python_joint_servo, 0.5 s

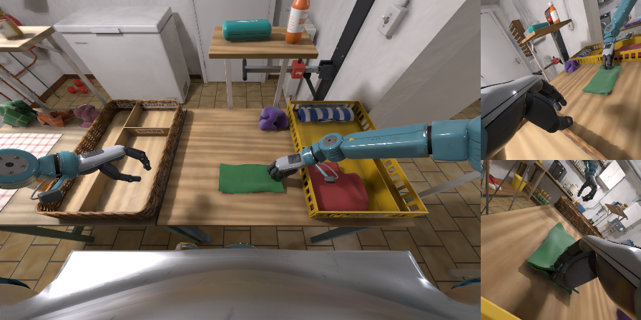R joints 88 44 -128 93 -22 23 79, 411 -144 21, 1 18 -98, 4 98 18, 10, tips 15 35 124, 21 60 125, 4 61 125. L joints 67 97 -91 125 123 -20 -33, 353 295 162, -2 -40 -92, -84 50 -20, 25, tips 15 -27 124, 21 -67 126, 4 -67 126. Torso joints 340. Base. Head 0 57. Camera 127 0 582, 54 0 -84, 0 -100 0
right.servo_j([1.527, 0.764, -2.233, 1.628, -0.380, 0.399, 1.373])
right.gripper.move(0.010)
right.move_thumb(0.015, 0.035, 0.124)
right.move_index(0.021, 0.060, 0.125)
right.move_middle(0.004, 0.061, 0.125)
left.servo_j([1.176, 1.686, -1.588, 2.184, 2.153, -0.356, -0.575])
left.gripper.move(0.025)
left.move_thumb(0.015, -0.027, 0.124)
left.move_index(0.021, -0.067, 0.126)
left.move_middle(0.004, -0.067, 0.126)
torso.move(0.340)
base.move(0.000, 0.000, 0.000)
head.move(0.001, 1.000)

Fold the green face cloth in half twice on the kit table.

right.servo_j([1.630, 0.722, -2.345, 1.658, -0.412, 0.364, 1.461])
right.gripper.move(0.026)
right.move_thumb(0.015, 0.026, 0.124)
right.move_index(0.021, 0.068, 0.125)
right.move_middle(0.004, 0.069, 0.125)
left.servo_j([1.176, 1.686, -1.588, 2.184, 2.153, -0.356, -0.576])
left.gripper.move(0.024)
left.move_thumb(0.015, -0.028, 0.124)
left.move_middle(0.004, -0.066, 0.125)
